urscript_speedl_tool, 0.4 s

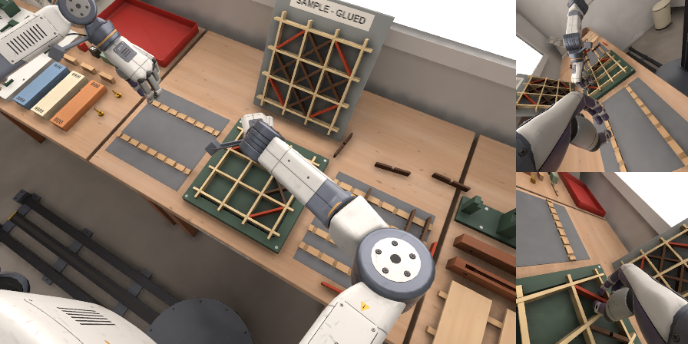R -52 710 443, -2 100 8, -14 -8 99, 4, tips 15 33 124, 16 60 125, 7 44 68, -10 40 63, -21 39 57. L -316 602 529, 0 100 0, -86 0 50, 17, tips 15 -31 124, 24 -62 125, 6 -62 125, -10 -40 66, -21 -39 59. Camera 740, -5 89 45, 100 5 0

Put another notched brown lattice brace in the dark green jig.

speedl(in_tool([-0.027, -0.004, -0.063, 0.02, 0.00, 0.02]), a=5) # right
rq_move(242) # right
set_thumb([0.000, -0.003, -0.001]) # right
set_index([0.000, 0.000, 0.000]) # right
set_middle([0.000, 0.000, 0.006]) # right
set_ring([0.000, 0.001, 0.007]) # right
set_little([-0.001, 0.000, 0.003]) # right
speedl(in_tool([0.000, 0.000, 0.000, 0.00, 0.00, 0.00]), a=5) # left
rq_move(211) # left
set_thumb([0.000, 0.000, 0.000]) # left
set_index([0.000, 0.000, 0.000]) # left
set_middle([0.000, 0.000, 0.000]) # left
set_ring([0.000, 0.000, 0.000]) # left
set_little([0.000, 0.000, 0.000]) # left
